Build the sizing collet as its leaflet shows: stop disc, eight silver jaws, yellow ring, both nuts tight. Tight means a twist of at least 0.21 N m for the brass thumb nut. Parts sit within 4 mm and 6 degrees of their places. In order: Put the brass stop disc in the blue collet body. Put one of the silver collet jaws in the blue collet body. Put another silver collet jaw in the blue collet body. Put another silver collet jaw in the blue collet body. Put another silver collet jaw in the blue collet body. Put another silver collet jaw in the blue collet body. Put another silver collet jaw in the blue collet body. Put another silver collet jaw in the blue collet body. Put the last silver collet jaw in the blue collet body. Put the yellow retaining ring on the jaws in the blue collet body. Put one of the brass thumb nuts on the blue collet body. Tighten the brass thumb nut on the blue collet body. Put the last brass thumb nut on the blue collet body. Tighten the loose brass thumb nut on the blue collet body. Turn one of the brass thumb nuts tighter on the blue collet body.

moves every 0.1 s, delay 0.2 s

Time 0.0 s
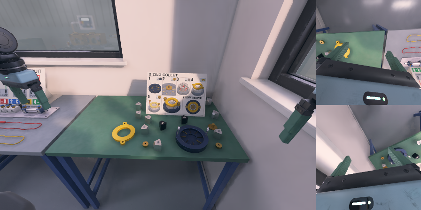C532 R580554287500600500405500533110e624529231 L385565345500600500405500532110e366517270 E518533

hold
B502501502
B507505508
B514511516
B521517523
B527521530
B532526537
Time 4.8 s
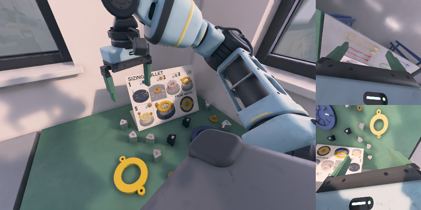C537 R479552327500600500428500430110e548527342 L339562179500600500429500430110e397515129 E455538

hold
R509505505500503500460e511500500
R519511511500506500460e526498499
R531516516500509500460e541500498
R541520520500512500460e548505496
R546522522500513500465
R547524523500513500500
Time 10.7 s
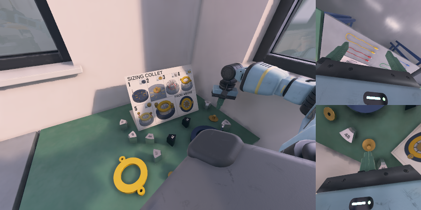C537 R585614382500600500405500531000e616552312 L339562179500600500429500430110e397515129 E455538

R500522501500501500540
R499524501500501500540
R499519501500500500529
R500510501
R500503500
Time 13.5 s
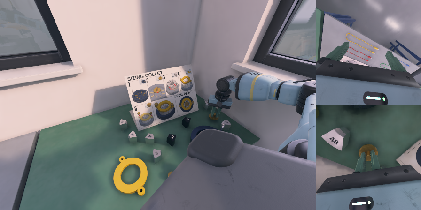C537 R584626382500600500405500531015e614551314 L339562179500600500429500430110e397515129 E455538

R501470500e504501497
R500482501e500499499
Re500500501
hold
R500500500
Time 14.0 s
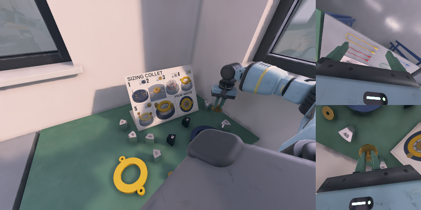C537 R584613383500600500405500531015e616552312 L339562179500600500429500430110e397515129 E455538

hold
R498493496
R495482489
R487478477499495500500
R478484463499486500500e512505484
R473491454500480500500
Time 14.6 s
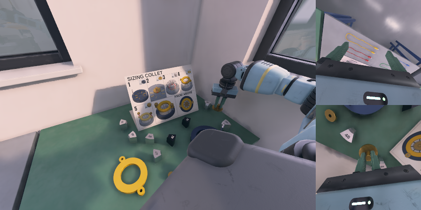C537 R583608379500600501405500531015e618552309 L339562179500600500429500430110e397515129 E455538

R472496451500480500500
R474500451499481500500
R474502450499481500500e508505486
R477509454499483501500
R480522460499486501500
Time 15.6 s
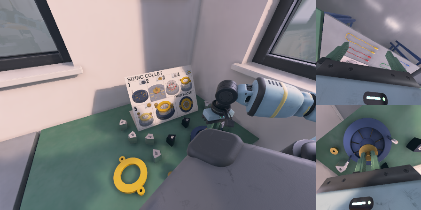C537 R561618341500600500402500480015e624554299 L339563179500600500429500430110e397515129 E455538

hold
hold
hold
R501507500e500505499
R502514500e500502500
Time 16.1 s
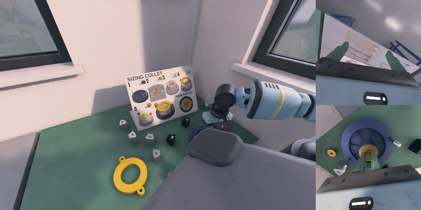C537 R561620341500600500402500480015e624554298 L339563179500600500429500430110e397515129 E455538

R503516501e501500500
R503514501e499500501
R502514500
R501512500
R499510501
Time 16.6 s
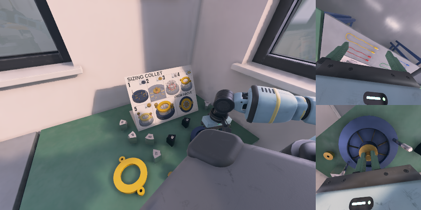C537 R562627340500600500402500480015e624554299 L339562179500600500429500430110e397515129 E455538

R499510501
hold
R500502502
hold
hold
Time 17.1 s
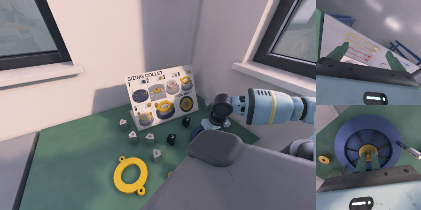C537 R562630341500600500402500480015e624553300 L339562179500600500429500430110e397515129 E455538

R500501502500499500517
hold
R500501501500500500500
hold
hold
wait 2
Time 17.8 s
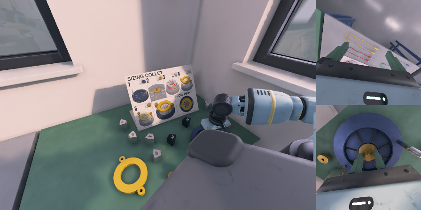C537 R562631341500600500402500479032e623553300 L339562179500600500429500430110e397515129 E455538

R500486500
R500471499
R499457499e505501491
R495451500500500500532e500503498
R478459506500501500500e491501518
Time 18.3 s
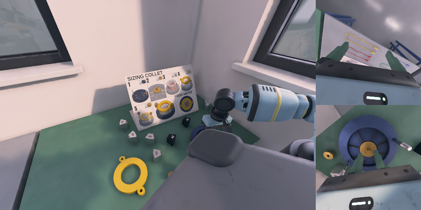C537 R562620341500600500402500480032e625553298 L339562179500600500429500430110e397515129 E455538

R460474510
R449486513500502500500
R447494512500503500500
R447498511
R449500512500502500500
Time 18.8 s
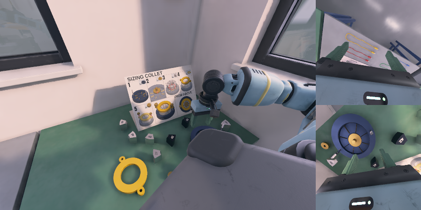C537 R541607346500600500402500483064e613551316 L339563179500600500429500430110e397515129 E455538

R446502513500502500500
R445503513500502500500
R446503512500502501500
R447502512500502501500e450493524
R447501511500502500500
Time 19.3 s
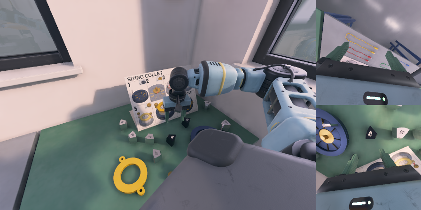C537 R516608352501600500401501486064e593548333 L339563179500600500429500430110e397515129 E455538

R447501510501502500500
R447501509501503501500
R446500509
R446498510500502501500
R446498511500502500500e444498501
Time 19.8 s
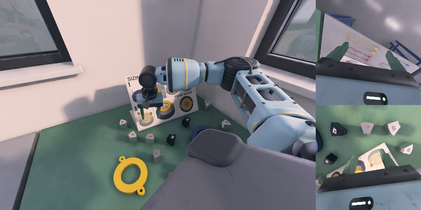C537 R484608359500600500400500491064e559545344 L339562179500600500429500430110e397515129 E455538

R449498512500502500500e446497497
R451500513501502500500e447500493
R454511512501502501500e448508491
R459522510501502501500
R476528506
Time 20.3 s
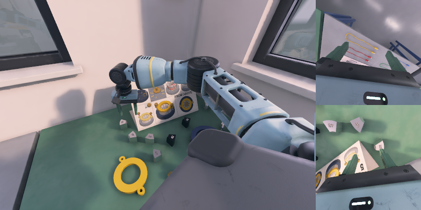C537 R459608365500600499400500494064e535545344 L339563179500600500429500430110e397515129 E455538

R491524502
R500515501
hold
R501500501500500500500
hold
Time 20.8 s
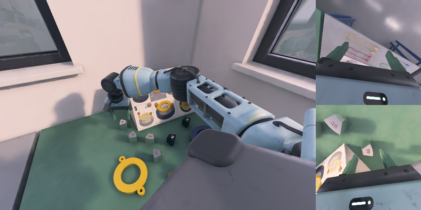C537 R450619367500600500400500496064e521551340 L339562179500600500429500430110e397515129 E455538

hold
R500500500
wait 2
R501511500
R501521500
R501525499
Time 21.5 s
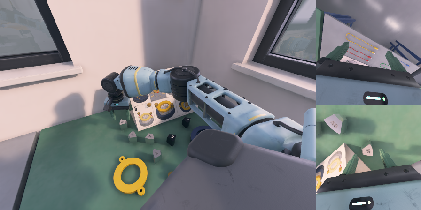C537 R450620367500600500400500496064e522552340 L339562179500600500429500430110e397515129 E455538

R499520499
R499512499
hold
hold
R500500500500500500460
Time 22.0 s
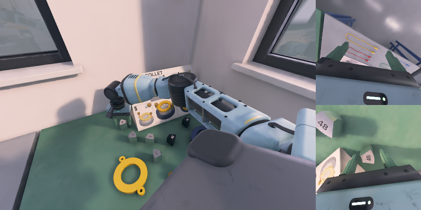C537 R450629366500600500400500496064e521557339 L339562179500600500429500430110e397515129 E455538

R500500500500500500460
R500500500500500500460
R500500500500500500460
R500500500500500500490
R500500500500500500490
R500498500500500500490
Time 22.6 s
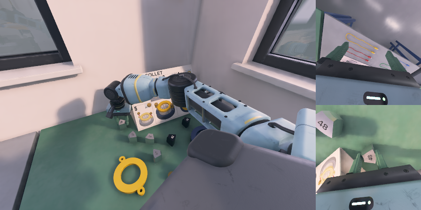C537 R450629366500600500400500496037e521557339 L339562179500600500429500430110e397515129 E455538

R500488500e501490501
R500475500
R500463500
R502461499
R501466500
R500476499
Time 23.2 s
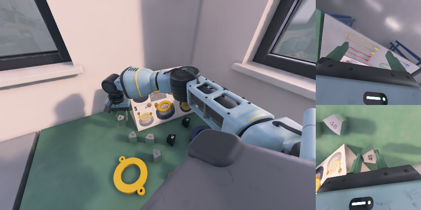C537 R451616366500600500400500496037e523550340 L339563179500600500429500430110e397515129 E455538

R500488499
R500494499
hold
hold
R506487499
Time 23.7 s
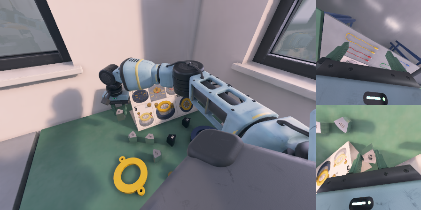C537 R451610366500600500400500496037e523547340 L339563179500600500429500430110e397515129 E455538

R515477497500501500500
R530476495500506500500e536484508
R542484492500510500500e547486509
R549492491500512500500
R551499491500512500500
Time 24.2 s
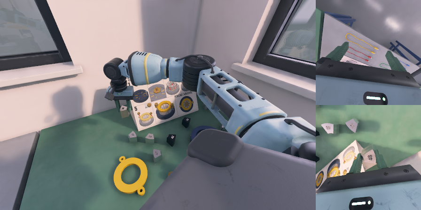C537 R462601364500600500400500503037e537542344 L339563179500600500429500430110e397515129 E455538

R551500492499511500500
R552498491499510500500
R552497492500510499500
R552498492500511499500e549502491
R550499493499511500500e548503488
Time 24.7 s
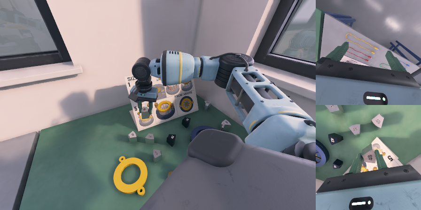C537 R490601359500600501403500523037e565543343 L339562179500600500429500430110e397515129 E455538

R551499493499511500500e549504484
R551498494500510500500
R552498495500510500500
R553500493499511499500
R552498491500511500500
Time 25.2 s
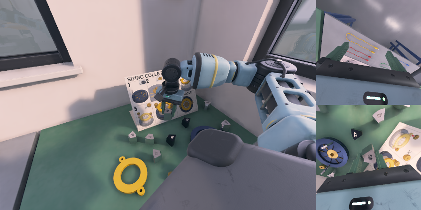C537 R517601355499600500409499542037e591546334 L339563179500600500429500430110e397515129 E455538

R552499490500510500500
R553501490500510499500e540513463
R550506491500511499500e535513462
R543512492500510500500e529512465
R528516494500506500500e519507476
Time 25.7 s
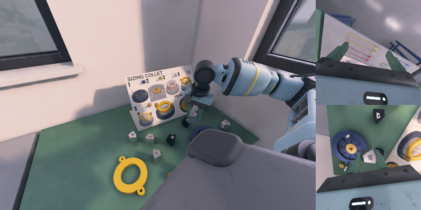C537 R545602350500600500420500560037e614551314 L339562179500600500429500430110e397515129 E455538

R515519496e509504488
R505511498
hold
hold
hold
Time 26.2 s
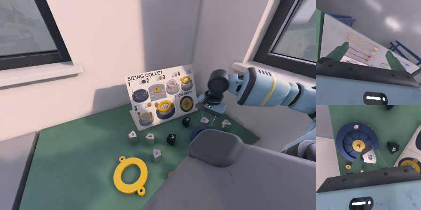C537 R554608347500600500423500564037e620553307 L339562179500600500429500430110e398515129 E455538

hold
R499502500
R498506500
R498508500500501500500
R499509500
R500515499
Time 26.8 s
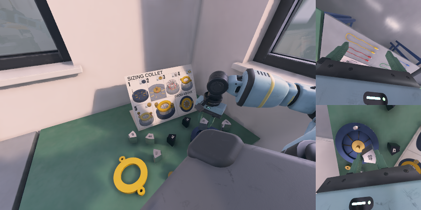C537 R553611348500600500423500564037e619553308 L339562179500600500429500430110e398515129 E455538

R501521498
R501521499
R501517500
R500514500
R500511499
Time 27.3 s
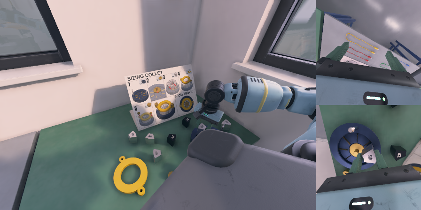C537 R553620347500600500423500564037e619552308 L339562179500600500429500430110e397515129 E455538

R499506500
hold
hold
R499502500500500500514
R499502500500500500511
hold
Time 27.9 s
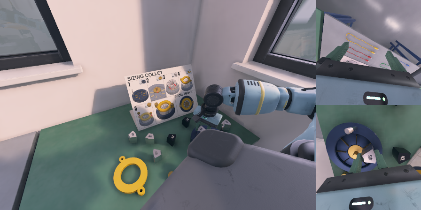C537 R553624347500600500423500564043e618552309 L339562179500600500429500430110e397515129 E455538

hold
hold
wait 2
R500485499e503503496
R501470499500500500516e505504494
R503464505500499501500e503503495
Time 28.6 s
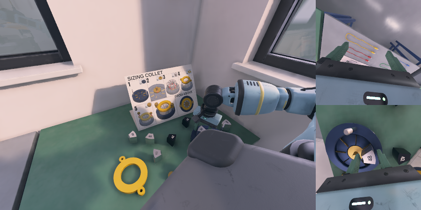C537 R553622347500600500423500564048e619552308 L339562179500600500429500430110e398515129 E455538

R506466514500495500500e500501500
R509477524500482499500
R512487532500469500500
R516495539499463500500
R519499544500462500500
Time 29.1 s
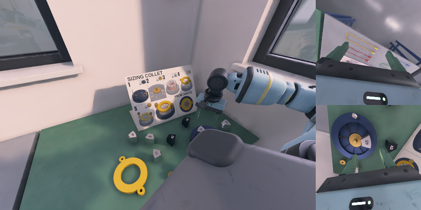C537 R556608355500600501413500549064e619554308 L339563179500600500429500430110e397515129 E455538

R519501546501462500500
R519501546501462499500
R517501544501462499500
R516500543501462500500
R518499544501462500500
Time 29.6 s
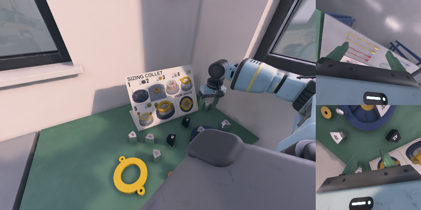C537 R567608380500600500403500474064e612550317 L339562179500600500429500430110e397515129 E455538

R520499543501462499500
R520501542501462499500
R519504540501463499500
R515513532501472499500e473497521
R512522525501482499500
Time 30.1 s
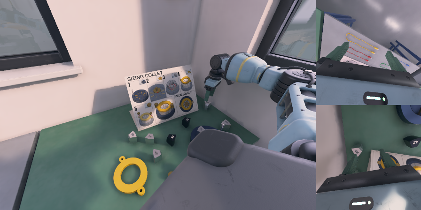C537 R577608402499600499443499418064e599549329 L339562179500600500429500430110e397515129 E455538

R508525515501491500500
R505526505
R502516501
hold
hold
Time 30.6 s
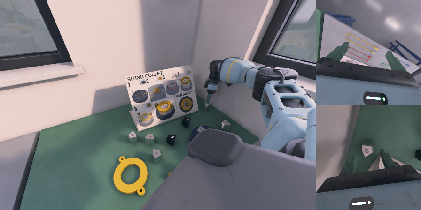C537 R581619409499600500457499410064e591550334 L339563179500600500429500430110e397515129 E455538

R500500500
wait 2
R501511500
R501521499
R501524500500499499500
R500520500
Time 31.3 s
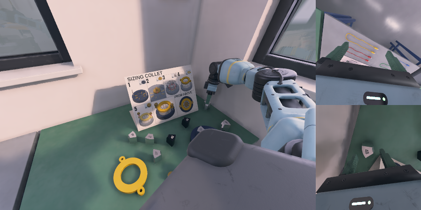C537 R581622409499600500457500410064e591551334 L339563179500600500429500430110e397515129 E455538

R500512500500500500500
R500504500
hold
hold
R500500500500500500460
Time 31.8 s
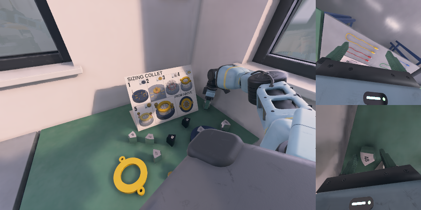C537 R581630409500600500458500409064e588554335 L339563179500600500429500430110e397515129 E455538

R500500500500500500460
R500500500500500500460
R500500500500500500460
R500500500500500500490
R500500500500500500490
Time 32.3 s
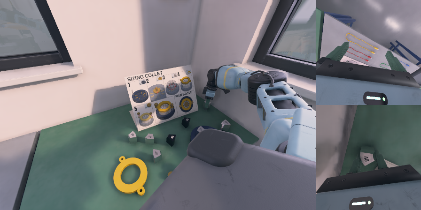C537 R581630409500600500458500409037e588554335 L339563179500600500429500430110e397515129 E455538

R500493500500500500490
R500481500
R499468501
R499459501
R500462501
R500470501
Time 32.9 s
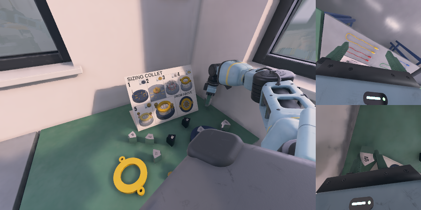C537 R581621409500600500458500409037e590552334 L339563179500600500429500430110e397515129 E455538

R500483501
R500492500
hold
hold
hold
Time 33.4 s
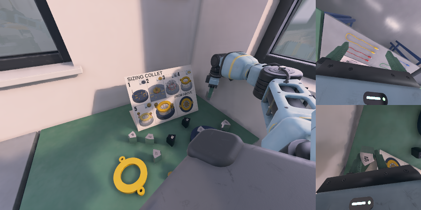C537 R581610410500600500458500409037e592549333 L339563179500600500429500430110e397515129 E455538

R499488492
R497479482
R494480469500503500500
R491487459500506500500
R489492453500507500500
R487495450499506501500
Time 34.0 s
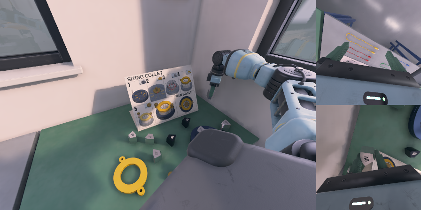C537 R580604402500600500456500410037e600548328 L339563179500600500429500430110e397515129 E455538

R487498448499506501500
R487499446499506500500
R489499446499506500500
R490499445499507500500
R490503447499507501500
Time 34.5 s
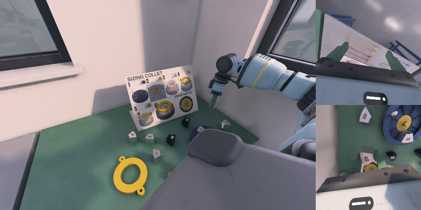C537 R573602376500600501446501416037e616550312 L339563179500600500429500430110e397515129 E455538

R490508450499507501500
R493514462499505500500
R497518477e505504489
R499515490e502504495
R500507497e501502498
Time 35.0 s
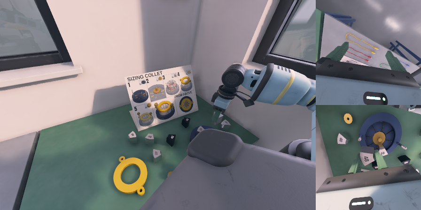C537 R568606350500600501436501423037e625550298 L339563179500600500429500430110e397515129 E455538

Re500497501
hold
hold
hold
hold
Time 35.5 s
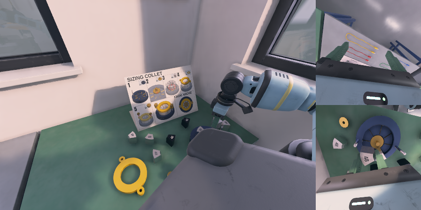C537 R567611348500600500436500423037e625552297 L339564180500600500429500430110e397515129 E455538

hold
R500499500
R501502501
R502505503
R502507504
R502509504
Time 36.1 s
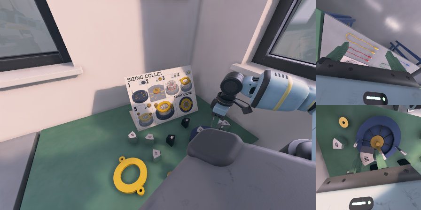C537 R568612348500600500436500423037e625551297 L339564180500600500429500430110e397515129 E455538

R501516501
R500522499e499501502
R500521499e498502503
R500517501e498503503
R500513500
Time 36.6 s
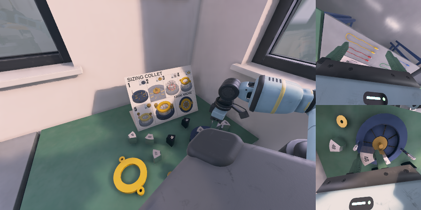C537 R568619349500600500436500423037e625551298 L339563179500600500429500430110e397515129 E455538

R500511499
R500507501
hold
hold
R500502501500500500514
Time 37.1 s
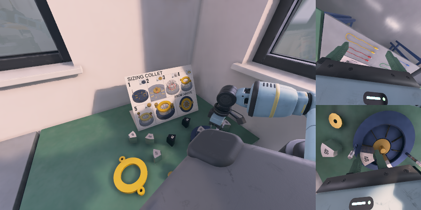C537 R569625349500600500436500423037e624551299 L339563179500600500429500430110e397515129 E455538

R500502501500500500512
hold
hold
hold
hold
